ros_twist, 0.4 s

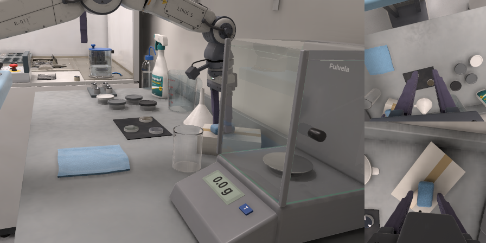R 899 -177 975, 12 0 -99, 1 -100 0, 54. L 582 128 1172, 1 1 -100, 12 99 1, 32. Camera 483 -924 1243, 36 89 -30, 93 -36 4

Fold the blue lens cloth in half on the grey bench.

right_twist: {linear: {x: -0.019, y: -0.012, z: 0.116}, angular: {x: 0.01, y: 0.03, z: 0.00}}
right_gripper: {position: 0.054}
left_twist: {linear: {x: -0.064, y: -0.181, z: -0.139}, angular: {x: 0.03, y: -0.05, z: -1.00}}
left_gripper: {position: 0.032}
